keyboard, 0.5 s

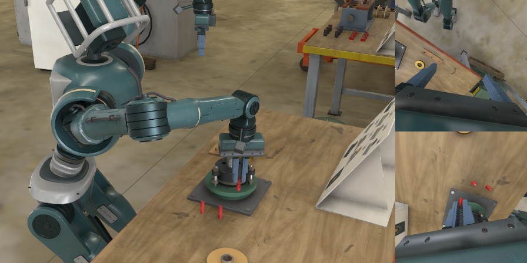R 123 708 1182, 0 100 0, -100 0 -9, 10. L 25 528 1747, 0 100 0, 4 0 100, 110. Base. Camera 822, 1 44 90, 100 -2 0

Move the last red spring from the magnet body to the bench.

R> d5 f54 s45 x10
